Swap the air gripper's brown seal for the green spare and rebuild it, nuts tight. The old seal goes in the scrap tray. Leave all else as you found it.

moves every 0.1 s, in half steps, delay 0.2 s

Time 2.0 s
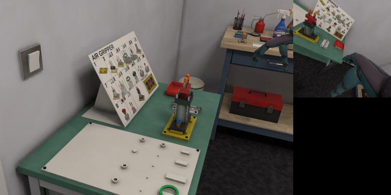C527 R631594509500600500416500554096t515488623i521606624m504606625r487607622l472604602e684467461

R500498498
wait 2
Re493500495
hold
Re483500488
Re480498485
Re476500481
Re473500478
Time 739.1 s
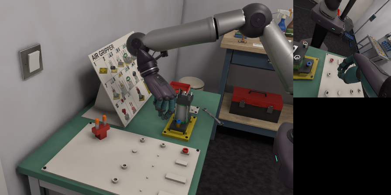C527 R525615447499600500572501430001t515540624i524555626m506556625r490542557l478542552e588538456

R586450612500510500500
R591468610
R589482604
R576496584
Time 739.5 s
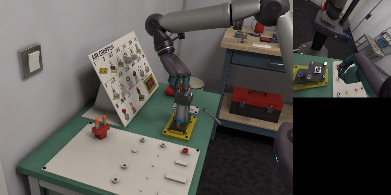C527 R537605465499600500566500424001t515540624i524555626m506556625r490542557l478542552e599531459

R557504560t502509497m500496498r500501499
R534506535
hold
hold
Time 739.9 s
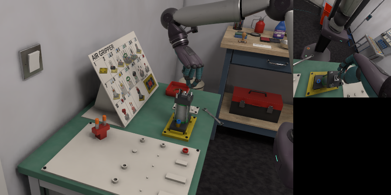C527 R549605478499600500565500424001t515540624i524555626m506556625r490543556l478542551e605529461

R504500502
hold
hold
hold
R499508504500502498500
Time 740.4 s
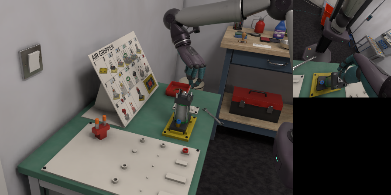C527 R550605479500600500565500424001t515540624i524555626m506556625r490543556l478542551e605529461

R499518506
R499524506
R501524504
R502520502
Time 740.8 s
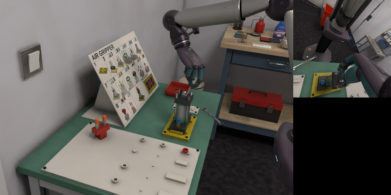C527 R550607480501600500565500424001t515540624i524555626m506556625r490543556l478542551e604530462

R502516500
R502510500
hold
hold
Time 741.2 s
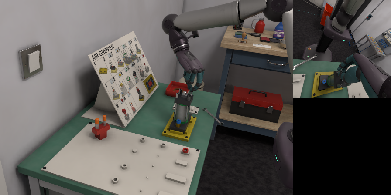C527 R550610480501600500564500424000t515540624i524555626m506556625r490543556l478542551e603531463

Rt502510496
Rt502512496i498494498m500496499
hold
Rm499495498
hold
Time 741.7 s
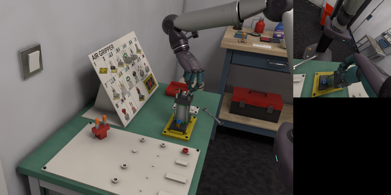C527 R550610480500600500565500424000t515540624i524555626m506556625r490543556l478542551e603531463

hold
R502496498t501510497i499493498m500495498
R502492498
R502492498
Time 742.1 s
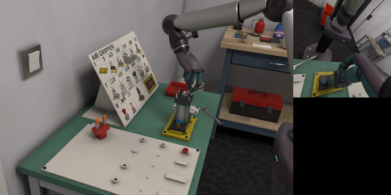C527 R550610480500600500564500424000t515541624i524556626m505555625r490543556l478542551e603531463

Rt501507497i499495498m500497498
hold
hold
hold
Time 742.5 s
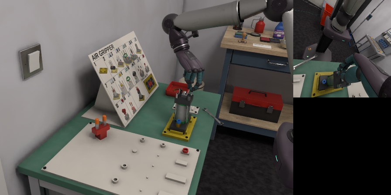C527 R550609480501600500565500424000t515540624i524555626m506555625r490543556l478542551e603531463

hold
R502500500500500502500
R502502502
R502504502
R502506502
